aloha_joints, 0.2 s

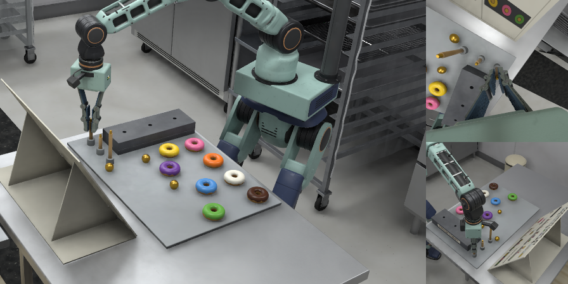R joints 19 51 -8 63 6 67 -51, 616 -243 76, 0 0 -100, 42 -91 0, 8. Torso joints 343. Base. Camera 1871 941 1098, -72 -45 -52, -57 81 9
[0.325, 0.883, -0.133, 1.092, 0.112, 1.176, -0.890, 0.06, 0.343, 0.000, 0.000, 0.000]

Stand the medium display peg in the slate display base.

[0.325, 0.877, -0.133, 1.089, 0.111, 1.185, -0.889, 0.00, 0.343, 0.000, 0.000, 0.000]
